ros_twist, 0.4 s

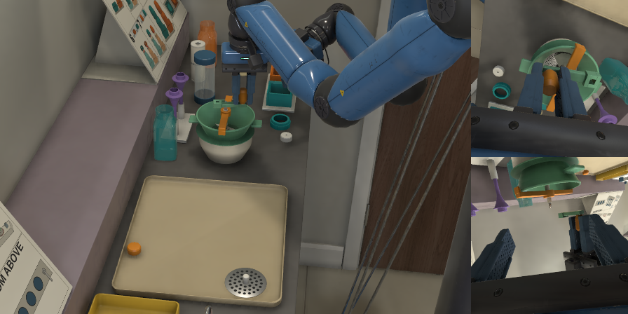R 343 -347 180, 70 63 -34, -67 74 0, 94. L 404 -214 185, 0 1 -100, 99 12 0, 20. Base. Camera 350 1219 1034, 4 -82 -58, -100 -6 3

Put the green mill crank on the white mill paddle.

right_twist: {linear: {x: 0.000, y: 0.000, z: 0.000}, angular: {x: 0.00, y: 0.00, z: 0.00}}
right_gripper: {position: 0.094}
left_twist: {linear: {x: -0.026, y: -0.089, z: -0.014}, angular: {x: -0.01, y: 0.00, z: 0.03}}
left_gripper: {position: 0.000}
cmd_vel: {linear: {x: 0.000, y: 0.000}, angular: {z: 0.000}}
